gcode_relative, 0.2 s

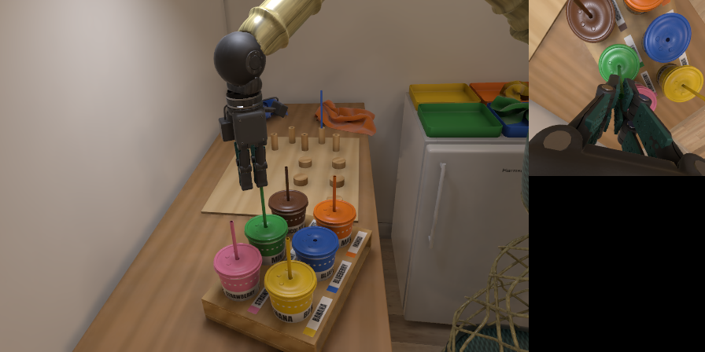R 754 215 1056, 0 0 -100, -47 88 0, 5. Camera 555 854 1438, 23 -84 -49, -97 -22 -8

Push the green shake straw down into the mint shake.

G91 G1 X0.2 Y0.1 Z-5.0 A0.0 B0.0 C0.0 S0.0
